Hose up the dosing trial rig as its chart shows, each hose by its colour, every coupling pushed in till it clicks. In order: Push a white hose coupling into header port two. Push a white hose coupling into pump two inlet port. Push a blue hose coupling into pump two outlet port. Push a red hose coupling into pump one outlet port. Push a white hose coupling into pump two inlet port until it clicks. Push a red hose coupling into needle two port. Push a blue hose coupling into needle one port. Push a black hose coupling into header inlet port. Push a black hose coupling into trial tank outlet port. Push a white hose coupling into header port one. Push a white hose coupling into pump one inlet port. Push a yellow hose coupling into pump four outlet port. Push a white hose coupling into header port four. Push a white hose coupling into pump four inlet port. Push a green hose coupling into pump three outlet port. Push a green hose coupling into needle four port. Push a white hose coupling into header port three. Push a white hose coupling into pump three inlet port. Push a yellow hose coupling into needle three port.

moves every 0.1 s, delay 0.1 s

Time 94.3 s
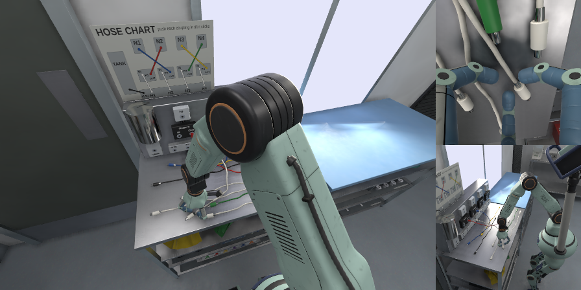C544 R475676330492599493463491408028t500479631i519511633m481511633e510538304 E485545

R500503499
Rt500499502
hold
Rt500498503
R500501499
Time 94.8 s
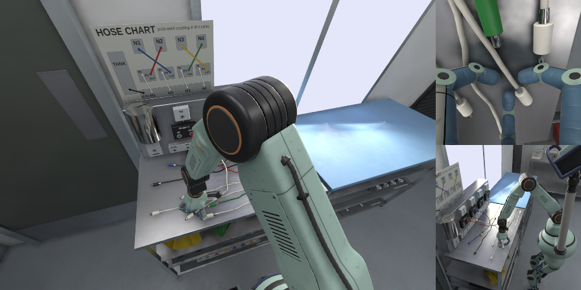C544 R475675330492599494463491408028t500479632i519511633m481511633e509537304 E485545

R501500500
R501500500t500497503
R500500500
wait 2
Rt500503502i495497500m504497500
Rt500504501
Rt500504500m504497500
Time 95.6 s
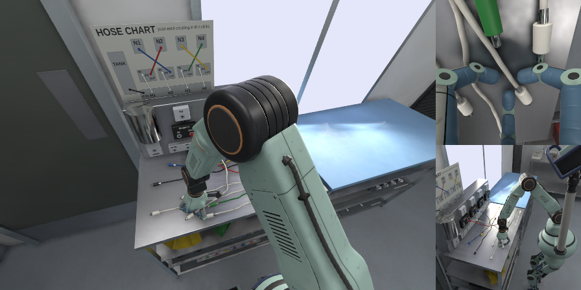C544 R475675330492599494463491408020t500482633i515509633m484509633e510537304 E485545

Rt500504500i495497500m505497500
Rt500504500i495497500m505498500
Rt500504500i495497500m505497500
Rt500504500i495497499m505497500
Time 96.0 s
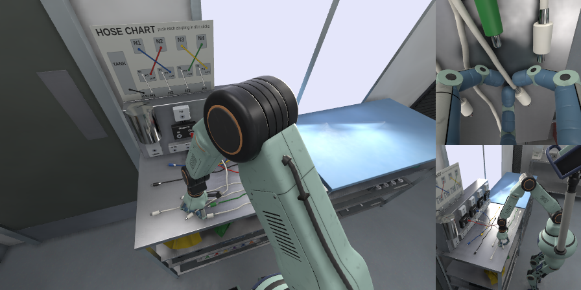C544 R475675330492599494463491408011t500486633i511507634m489506633e510537304 E485545

Rt500504500i495496499m505497499
Rt500505500i497497499m506497499
Rt500500499i499498498m507497498
Rm507497498
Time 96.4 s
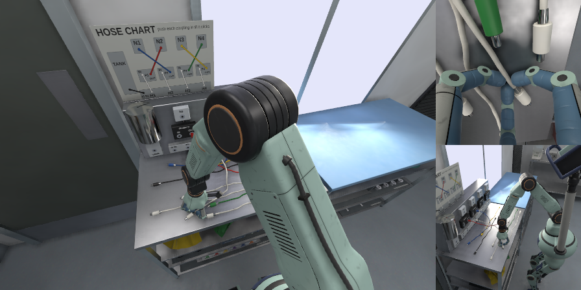C544 R475675330492599494463491408008t500487633i511507634m491504634e510537304 E485545

Rt500503498i496497497m504499497
Rt500506497i492496495m506498495
Rt500508496i489494493m508497493
hold
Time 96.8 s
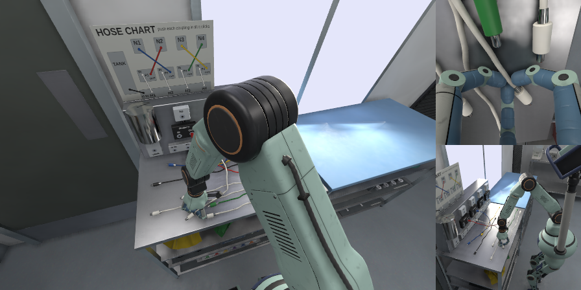C544 R475675330492599494463491408005t500490632i511506633m492503633e510537304 E485545

Rt500504498i492496496m506498496
R500499500t500503499i493497497m505499497
R500496500
R501492500500501500500t500503498
